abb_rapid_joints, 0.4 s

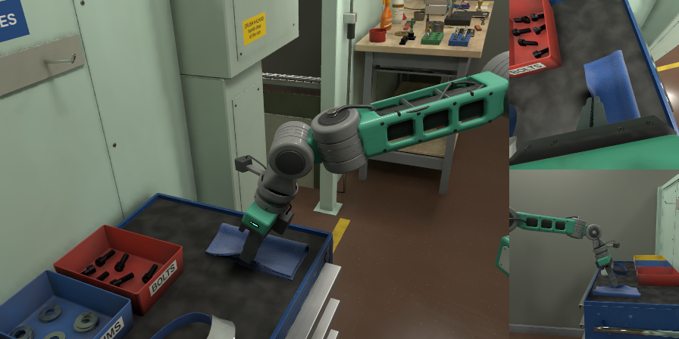R joints 10 35 15 56 21 53 17, 710 -198 991, 26 -27 -93, -72 -70 0, 3. Torso joints 519. Camera 897 493 1564, -26 -84 -48, -95 32 -6
MoveAbsJ [9.7,35.5,15.3,56.5,21.3,52.6,16.6], vmax, fine, tool0;
g_MoveTo 2.7;
Set_torso [519.5];

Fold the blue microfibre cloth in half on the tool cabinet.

MoveAbsJ [9.6,35.6,15.2,56.3,21.7,52.8,16.9], vmax, fine, tool0;
g_MoveTo 19.7;
